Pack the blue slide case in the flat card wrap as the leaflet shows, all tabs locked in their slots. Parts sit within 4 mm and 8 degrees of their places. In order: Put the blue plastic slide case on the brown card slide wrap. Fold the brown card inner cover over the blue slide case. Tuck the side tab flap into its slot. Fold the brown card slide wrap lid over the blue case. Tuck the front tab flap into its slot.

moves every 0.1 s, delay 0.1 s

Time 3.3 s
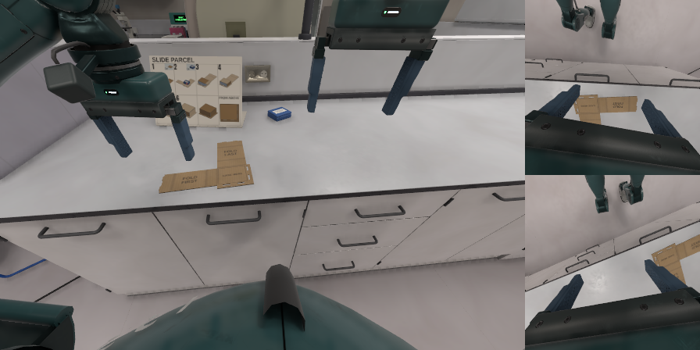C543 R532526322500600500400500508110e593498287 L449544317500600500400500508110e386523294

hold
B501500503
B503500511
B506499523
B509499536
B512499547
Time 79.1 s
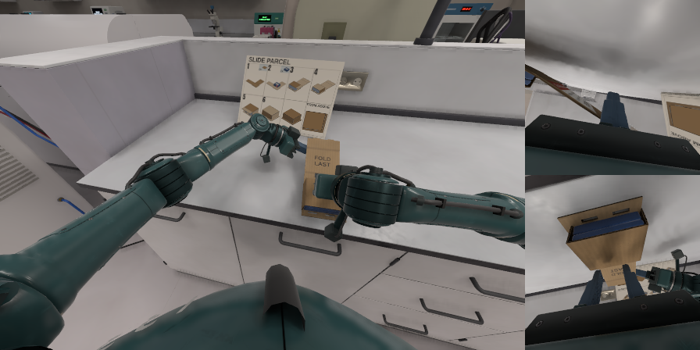C543 R543582330513562577401500516036e610559284 L543589376588547505495500600000e449563314

R499510490501500500500
R499506495
hold
hold
R500502500
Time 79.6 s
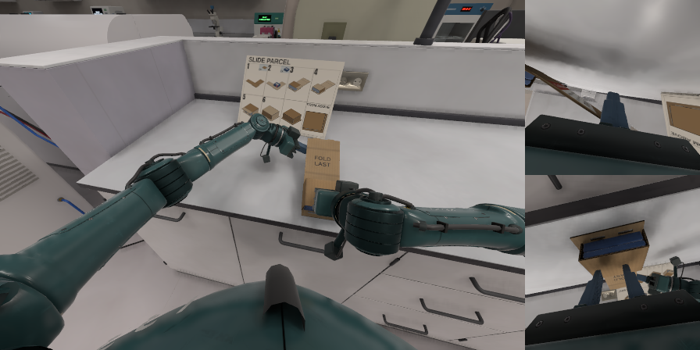C543 R543585326513561578401500516036e610561283 L543589376588547505495500600000e449563314

R500504500
R501504500
R501504501
R501503502
R500502504
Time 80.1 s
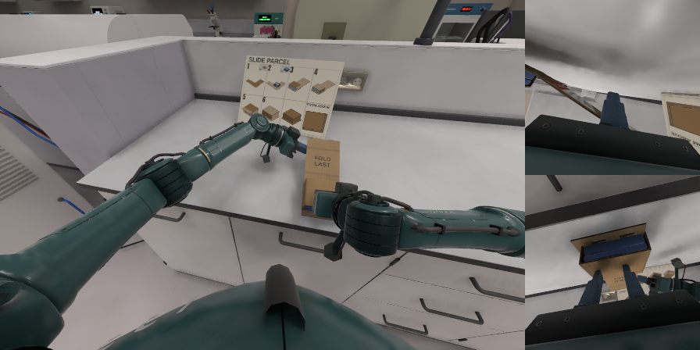C543 R543587326513561578401500517036e610561282 L543589376588547505495500600000e449563314

R500503505
R500504506
R501504506
R502504507
R502504507
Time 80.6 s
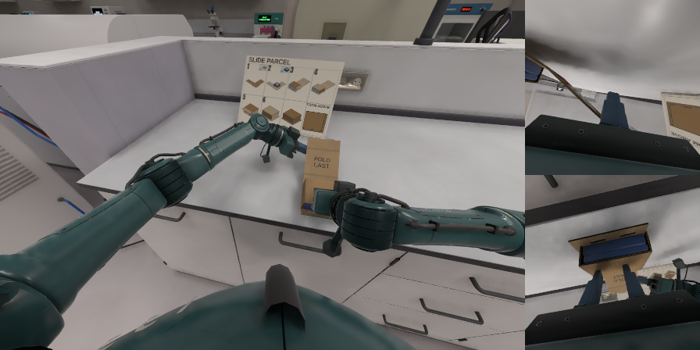C543 R543588328513561578401500516036e611562282 L543589376588547505495500600000e450563314

R501505506
R501505505
R501505504
hold
R501504501
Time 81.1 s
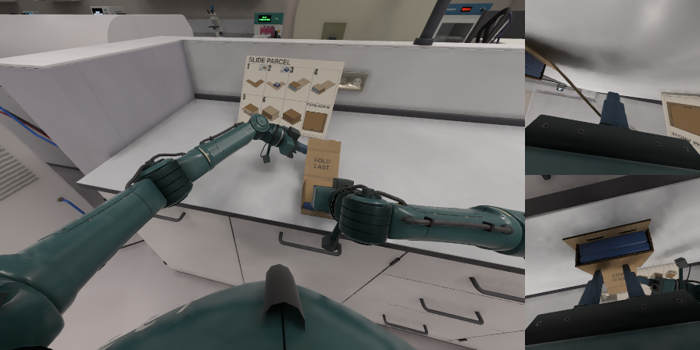C543 R544588331513561578401500516036e611562282 L543589376588547505495500600000e450563314

hold
R501504500
hold
hold
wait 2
L499497498
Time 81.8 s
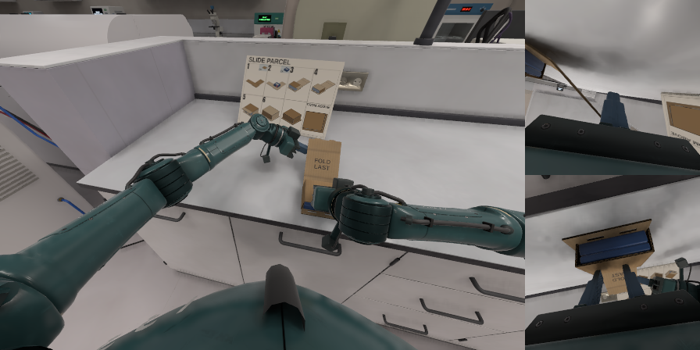C543 R544588331513561578401500516036e611562282 L543589376588547505495500600000e449563314

L499495496500501500500
R500504500 L499494495500501499500
L500493494500502499500
L500492493500502499500
L500491492500502499500
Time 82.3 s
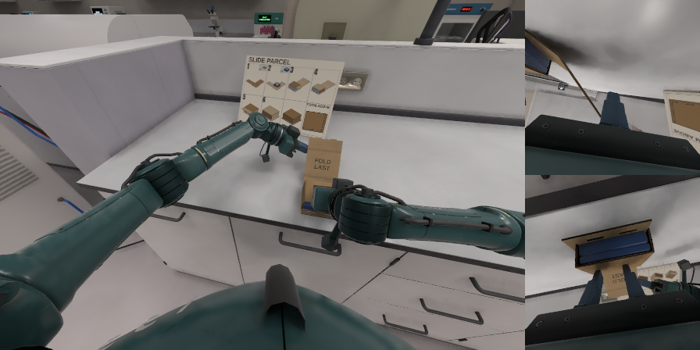C543 R544589332513561578401500517036e611562282 L543587374588547504496500600000e447563314

L499491491500502499500
L498491489500503499500
R500504500 L498490488500503498500
L498490488500503498500
L499491487500503499500
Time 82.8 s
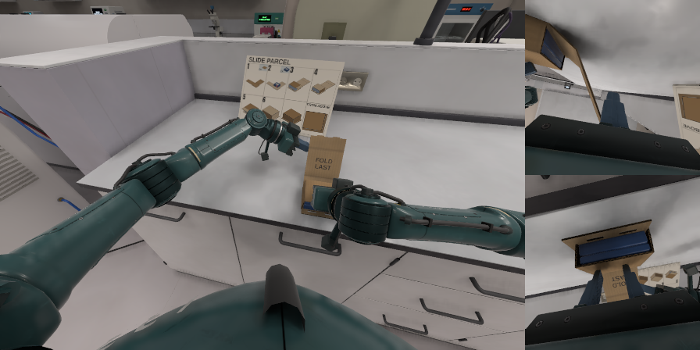C543 R544589332513561578401500517036e611562282 L542581369590544500501499600000e442564314

L499492486500503499500
L498493484499504498500
L498493484499505498500
L497493484500506498500
L497493483500507498500
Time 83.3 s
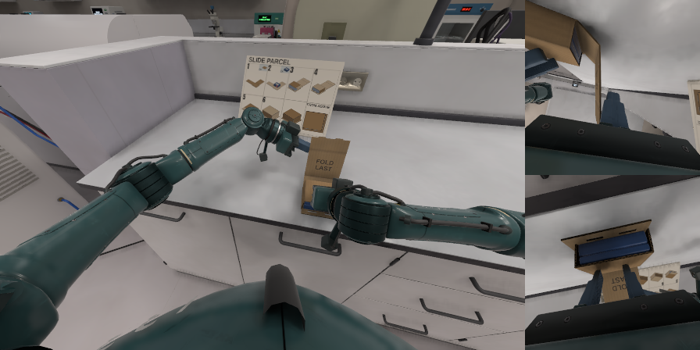C543 R544589332513561578401500516036e611562282 L541577362591542494507500600000e438565313

L497495482500507498500
L498496482499506498500
L497498482499506498500e493502499
L497498483500506498500
L497499484500505499500
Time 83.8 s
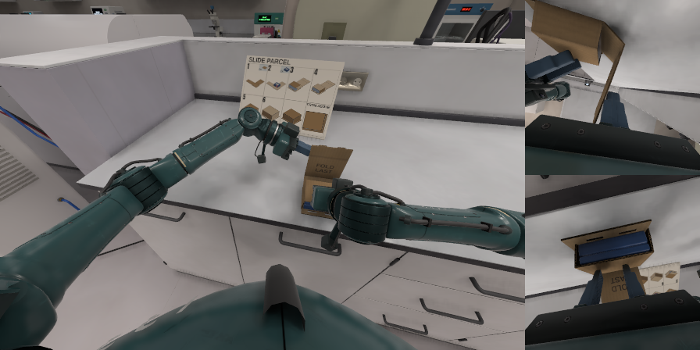C543 R544589332513561578401500516036e611562282 L539575353591539484518500598000e435567312

L498500485
L498500487499502500500
L498500489500502500500
L498501490500502500500
L499502491
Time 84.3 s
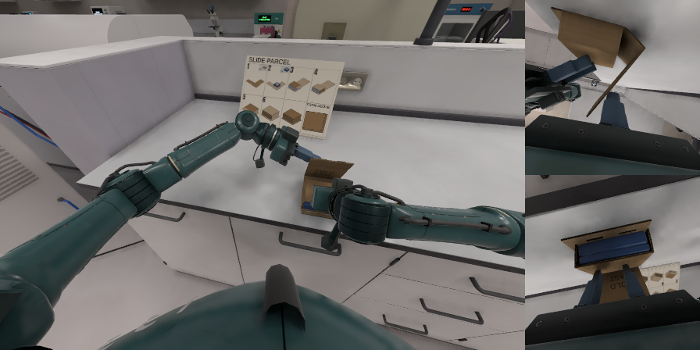C543 R544589332513561578401500516036e611562282 L538574345590538479523499597000e430569311

L499503492
L499503494500501501500
L499503495
L499502495500501501500
L499502496
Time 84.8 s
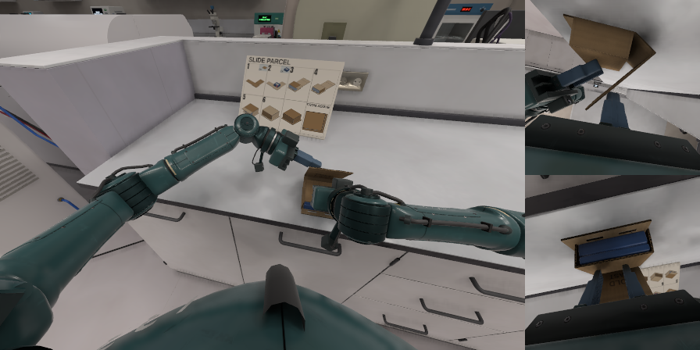C543 R544589332513561578401500516036e611562282 L537576341589539477525500597000e429570310

L500502497
hold
L500501500500500501500
hold
hold
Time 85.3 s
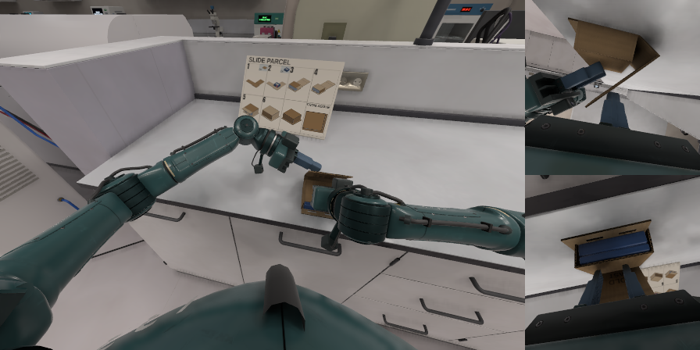C543 R544589332513561578401500516036e611562282 L537576340589539477525500597000e429570311

R500501499
R500498498
R499495498
R499493497499501500500
R498494494
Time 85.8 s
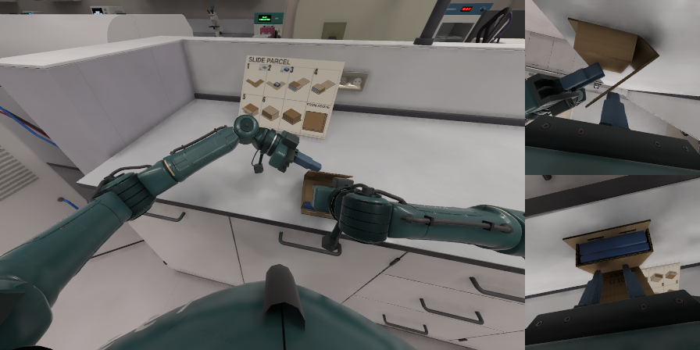C543 R543587331513562578401500517036e610561282 L537576340589540477525500597000e428570310

R497496492499501500500
R496498489498501500500
R495501487498501500500e493499507
R494504486498501500500e493501507
R494507487498501500500
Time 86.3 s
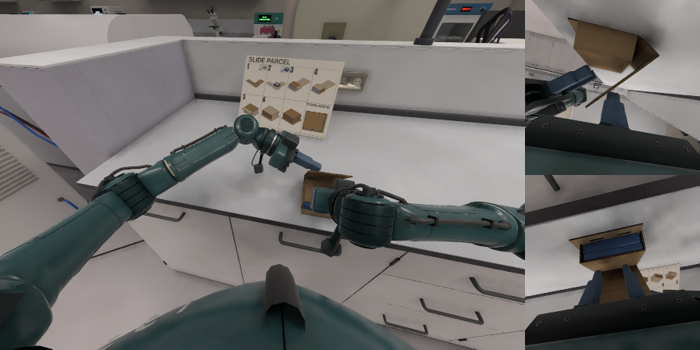C543 R541586326515564576402501518036e607562285 L537576340589539477525500597000e428570310

R495509488498502501500
R495510490
R496511494500501500500
R497513498
R499513501501501500500
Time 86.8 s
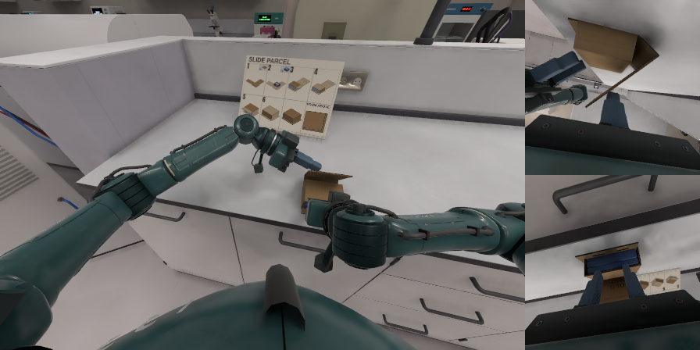C543 R539591321516565574402501520036e604566286 L537576340589540477525500597000e428570310

R500512502501501500500
R500513502
R501515503
hold
R500501500
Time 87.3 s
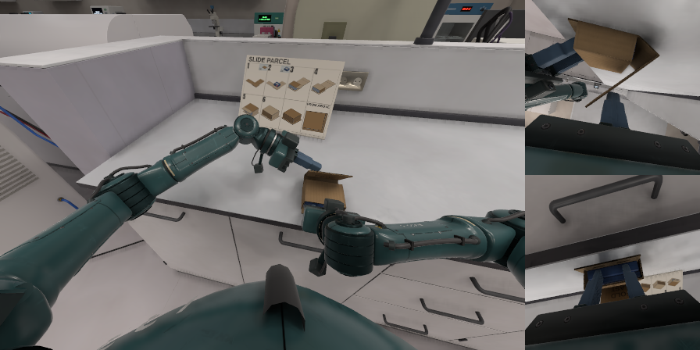C543 R539596321517564575402500522036e604568285 L537576340589540477525500597000e428570310

hold
hold
R500501500
R500503500
R500504500
R500503500
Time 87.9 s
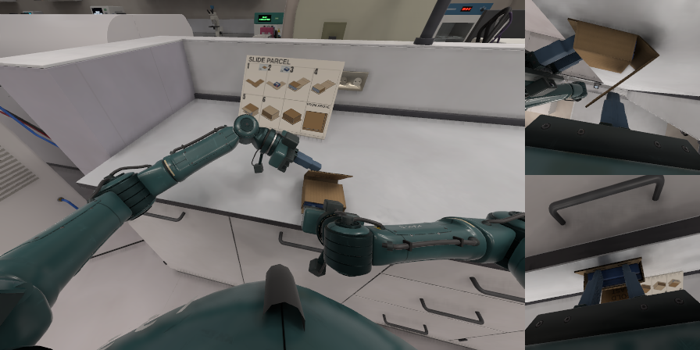C543 R539597322517564575402500521036e604568285 L537576340589540477525500597000e428570310

R500502499
hold
hold
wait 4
L500501498
L500501496
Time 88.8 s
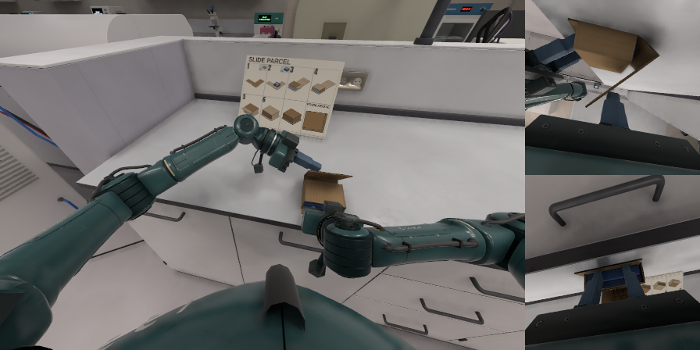C543 R539597321517564575402500521036e604569285 L537576340589540477525500597000e428570310

L499502494
L499502493
L499503492500500501500
L499503492
L498504492500500502500
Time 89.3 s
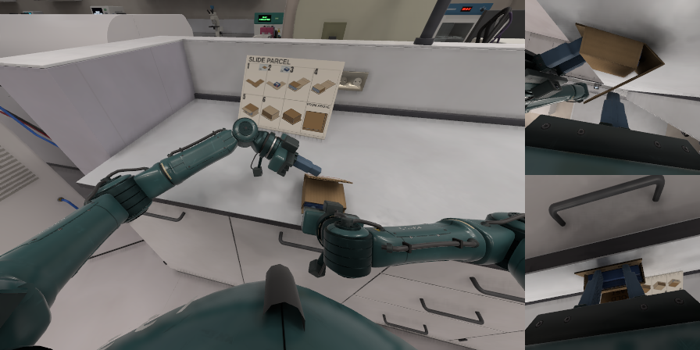C543 R539597321517564575402500521036e604569285 L537577337589540478525500597000e426571309

L498505491501500502500
L498505491e492497499
L498505491500499502500e492497499
L497505493500499502500
L498506493500499502500
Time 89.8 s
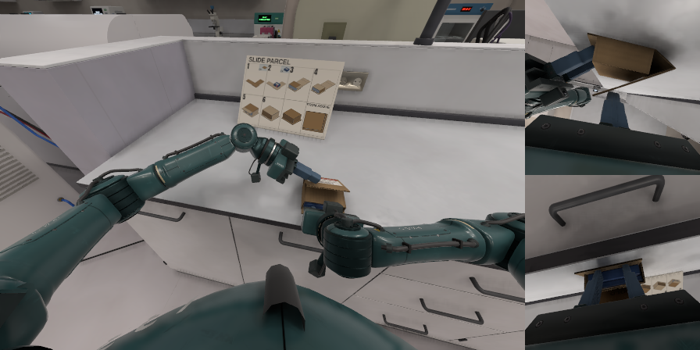C543 R539598321517564575402500521036e604569285 L535580332588544479524500597000e423570309

L498507493500499502500
L498507493500499502500
L499508493501500502500
L499509493500500502500
R501502501 L499509492
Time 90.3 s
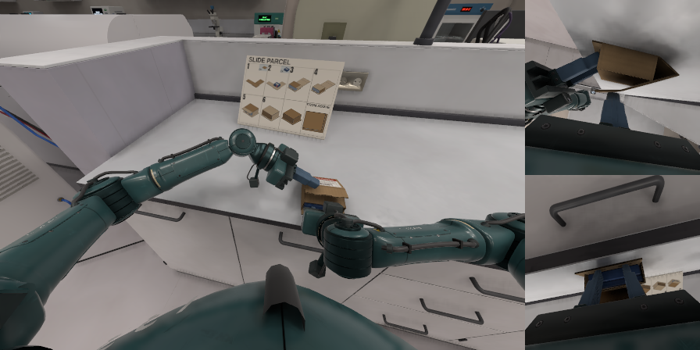C543 R539598321517564575402500521036e604569285 L535582330587545482521499598000e421570308

L499509493499501503500
hold
L500506500500500502500
hold
hold
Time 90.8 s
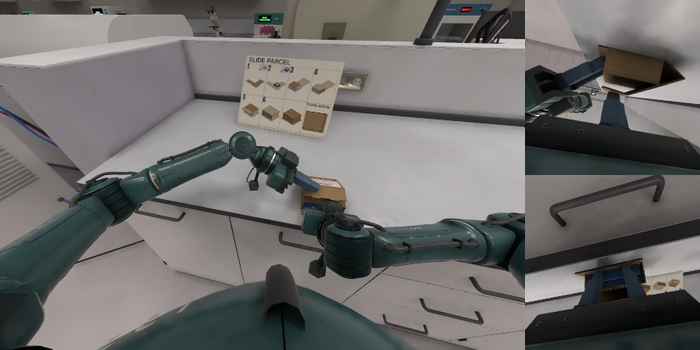C542 R539598321517564575402500521036e605569285 L535583328587546481521499598000e420571308

L500503502
L500499503
L500495504499500500500
L501492504500500499500
L501490505502500498500
L502487507504500497500
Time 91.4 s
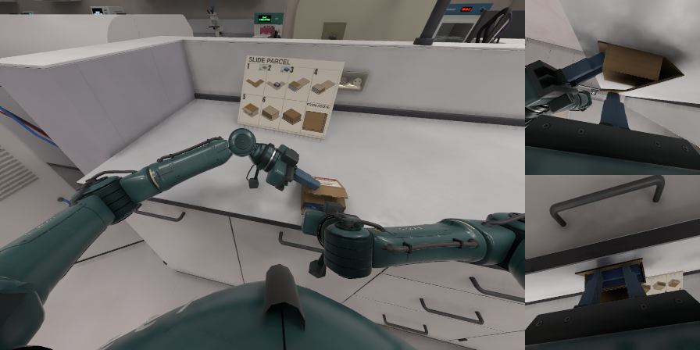C543 R539598321517564575402500521036e604569285 L535580329587546481522499598000e420570308

L502487510505500496500
L502487512506500495500
L500488514507500494500
L498489514509501494500
L495491515510501493500
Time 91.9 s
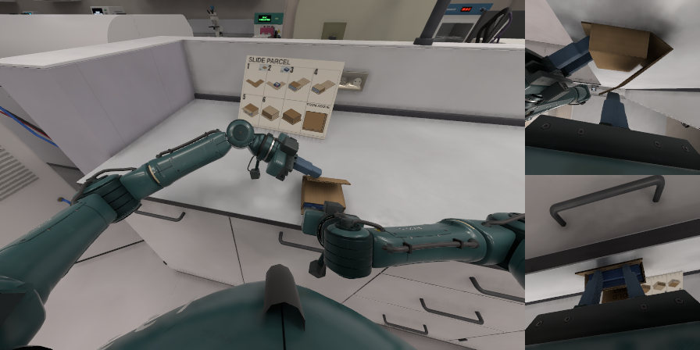C543 R539598321516564575402500521036e604569285 L535574334590541485521489597000e421570309

L494492515510501493500
L490495514510501493500e494505496
L488498513511501494500
L486503511510501494500
L487505509510501494500
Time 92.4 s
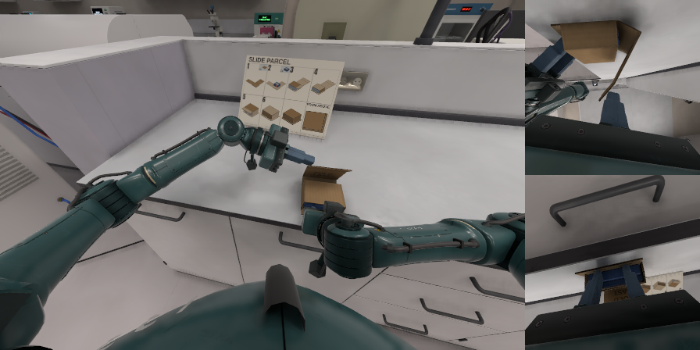C543 R539597321516564575402500521036e604569285 L531570341594532490521468593000e419572307

L489507506509501495500
L492507505508501496500
L494509504507501496500
L495510504506501497500
L496509503505501497500
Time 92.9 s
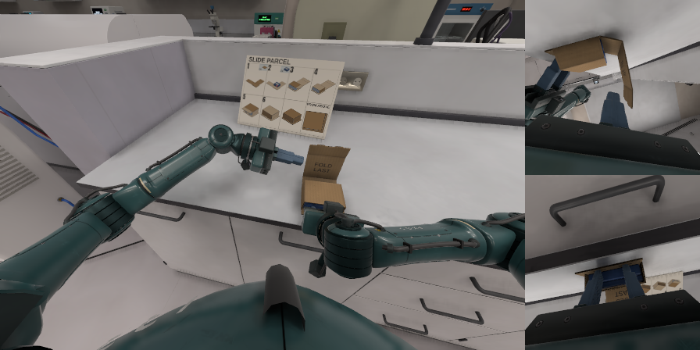C543 R539597321516564575402500521036e605569285 L525574345597524492519451585000e417579302

L498506502504501498500
L499504501502500499500
hold
hold
hold
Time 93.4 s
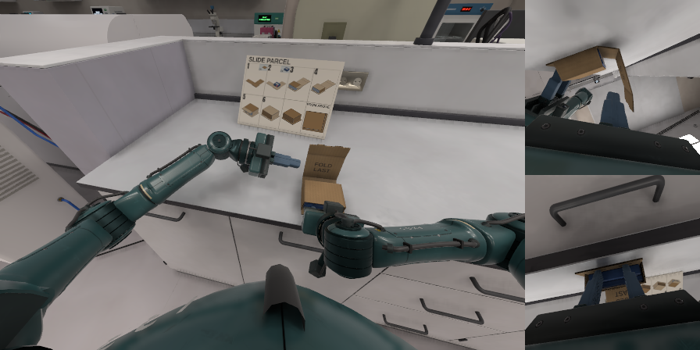C543 R539597321517564575402500521036e604569285 L524576345597522493518447583000e417581301

L501501503497500502500
L502502507494500505500
L503503509492499507500
R500503501 L503504511492499508500
L502504512491499509500
L502504513490499510500
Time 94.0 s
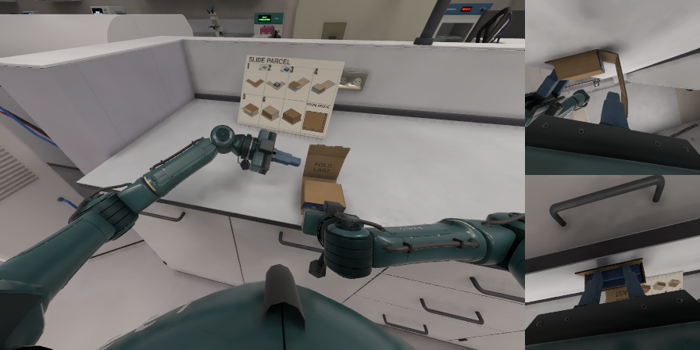C543 R539597321517564575402500521036e604569285 L526578349595531491522459588000e420575305

L503505513489499510500
L505507513489499510500
L506508514489498510500
L507510513489498510500e519482511
L508512511490499510500
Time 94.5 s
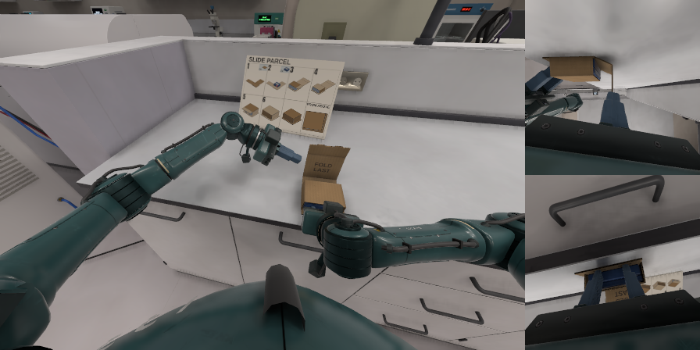C543 R539597321517564575402500521036e604569285 L527580355589544486526479594000e427569311

L509514510490499510500
R501504501 L510514507490499509500
L510512505491499509500
L512510502492499508500
L513510500494499506500
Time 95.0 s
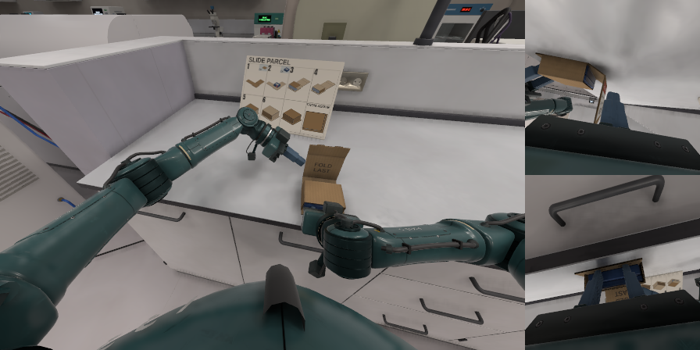C542 R539598321516564575402500521036e604569285 L532587360581555478526501597000e440562315

L513509498496499504500
L513506496
L512505495
R501505501 L511505495
L509504495
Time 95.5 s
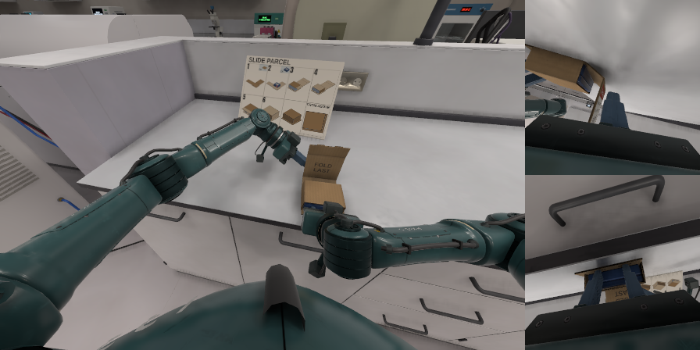C542 R539598321516564575402500521036e604569285 L539591358577558475524509597000e448562315

L508502496
L505501499
L502501500
hold
hold
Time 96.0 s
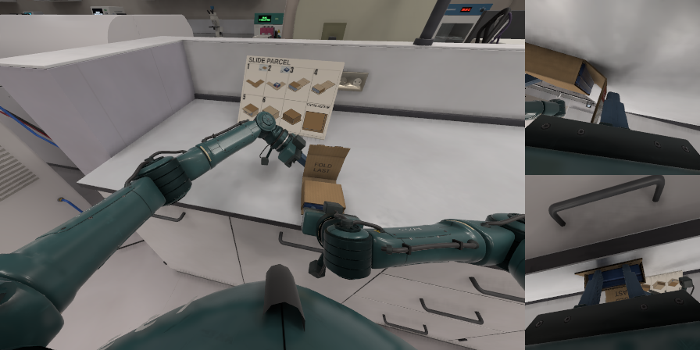C542 R539598321516563576402500521036e604569285 L542592356577558475524509597000e449562314

hold
hold
L500501502
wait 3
L500500500
R500505501500500500500 L500500498
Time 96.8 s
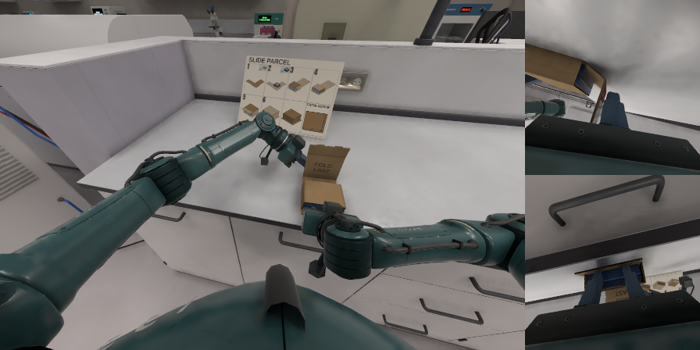C542 R539598321517563576402500521036e605569285 L542592357577558475524509597000e449562314

R500505501501500499500 L499500497
R500505501501500499500 L499500496
R501505500501500499500 L499499497
R501505500502500500500 L499499497
R501505500502501500500 L499498497
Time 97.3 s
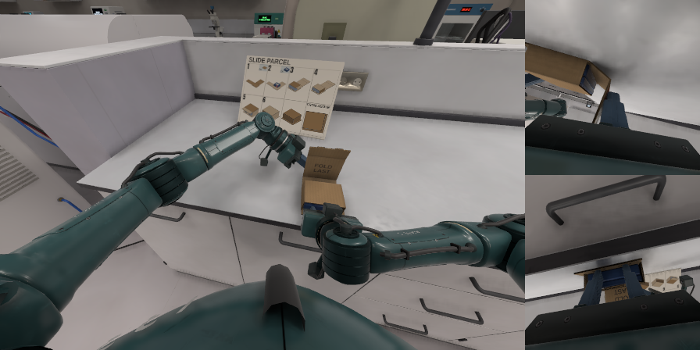C543 R539598321517560578402500521036e604569285 L541591355577558476524508597000e447563314

R500505500502501499500 L499497496
R500505500502500499500 L499497495
R501505500502500499500 L499498495
L499498495
R501505501500500500500 L499498495
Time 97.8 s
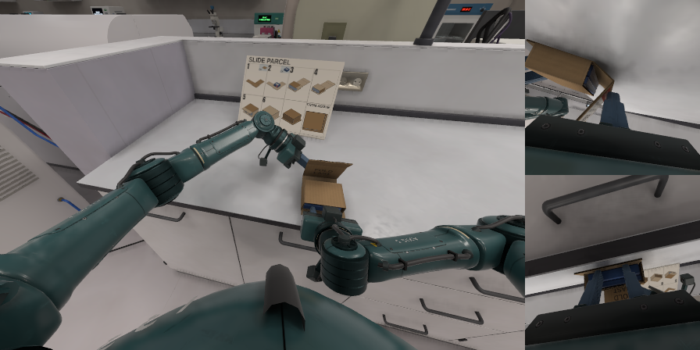C543 R538597321518555582402500521036e603571285 L541590353578559476524508597000e444563314

R501505501500500500500 L499498494
L499498494
L499499494
L499499494
L499500494e495498501
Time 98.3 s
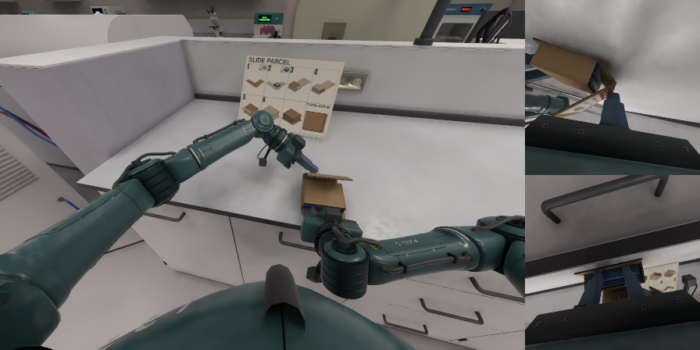C543 R538597321518554583402500521036e603571285 L540588351578558477523508597000e442563314

Re500498501 L500500494
L500500496
hold
hold
hold
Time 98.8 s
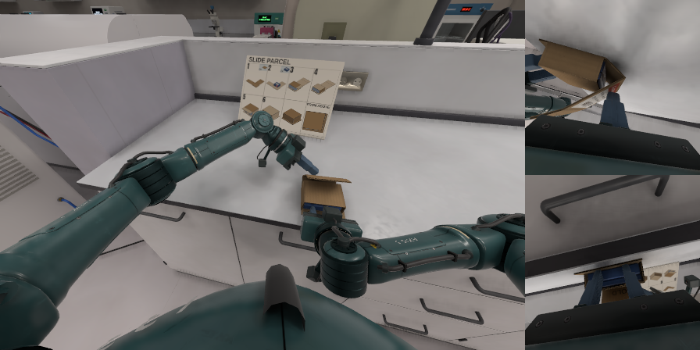C543 R539597321518553583402500521036e603570285 L540588350577559476524508597000e441563314

L501501501
L502501504500501501500
R500505500 L502502506501501502500
L502503507501500503500
L502505508500500504500
L502506509500500504500
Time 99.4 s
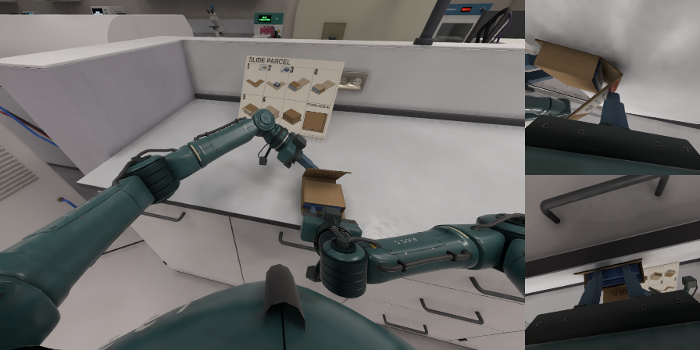C542 R538597321518553583402500521036e603570285 L540589352575561476524508597000e445561315

R501506500 L502508508501500504500
L502509507502500503500
R501507500 L501510505501500503500
L501511504500500503500
L501510502500501503500
